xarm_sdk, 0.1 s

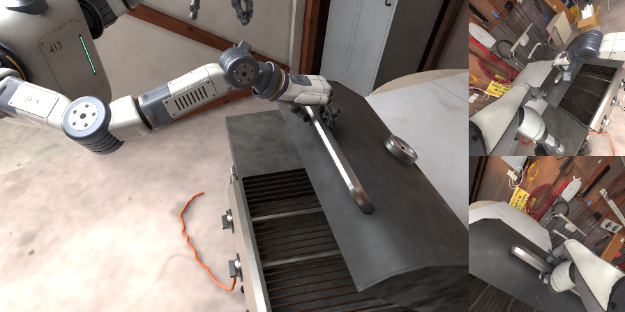R 674 15 370, 27 17 -95, 84 44 32, 1, tips 15 36 123, 21 53 125, 4 51 124, -13 55 121, -27 61 109. L 437 108 528, 0 0 -100, -100 0 0, 96, tips 15 12 123, 21 -106 124, 4 -106 125, -13 -107 122, -28 -104 102. Camera 702 -538 796, -26 66 -70, 95 31 -6
right.set_servo_cartesian([674.5, 15.2, 369.7, 161.5, -1.0, 118.2])
right.set_gripper_position(12)
right.move_thumb(15.5, 35.6, 123.0)
right.move_index(20.5, 53.2, 124.9)
right.move_middle(4.1, 50.8, 123.7)
right.move_ring(-12.6, 54.9, 121.1)
right.move_little(-27.3, 61.1, 109.2)
left.set_servo_cartesian([437.0, 108.2, 527.9, 179.9, 0.0, -89.9])
left.set_gripper_position(850)
left.move_thumb(15.0, 12.0, 123.1)
left.move_index(21.1, -105.6, 124.2)
left.move_middle(4.0, -106.2, 125.3)
left.move_ring(-12.6, -106.9, 121.5)
left.move_little(-28.2, -104.4, 102.2)

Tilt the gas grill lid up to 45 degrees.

right.set_servo_cartesian([673.1, 16.1, 376.1, 161.1, -0.9, 118.1])
right.set_gripper_position(0)
right.move_thumb(19.5, 66.6, 108.5)
right.move_index(19.7, 36.7, 117.3)
right.move_middle(4.2, 46.9, 120.5)
right.move_ring(-11.6, 50.9, 120.1)
right.move_little(-27.0, 59.6, 108.8)
left.set_servo_cartesian([435.2, 108.8, 529.3, 180.0, 0.0, -90.0])
